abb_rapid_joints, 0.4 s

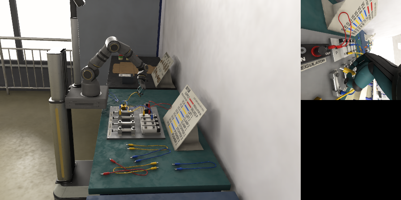R joints 14 31 32 108 126 -82 -74, 403 -32 141, -44 -16 -88, 34 -94 0, 1, tips 13 28 90, 16 45 91, 5 38 52. Torso joints 593. Base. Camera 295 -1745 832, 11 92 -39, 99 -9 6
MoveAbsJ [13.6,31.2,32.0,108.4,125.9,-82.1,-74.0], vmax, fine, tool0;
g_MoveTo 0.7;
Set_thumb [13.3,28.3,90.1];
Set_index [16.0,45.4,91.4];
Set_middle [5.4,37.9,52.4];
Set_torso [593.4];
Set_base [0.0,0.0,0.0];

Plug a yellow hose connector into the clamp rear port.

MoveAbsJ [11.9,38.2,28.5,108.2,120.8,-91.8,-86.1], vmax, fine, tool0;
g_MoveTo 0.0;
Set_thumb [13.9,36.4,86.1];
Set_index [18.1,36.4,85.4];
Set_middle [5.4,37.9,51.4];
Set_base [0.1,0.0,0.0];
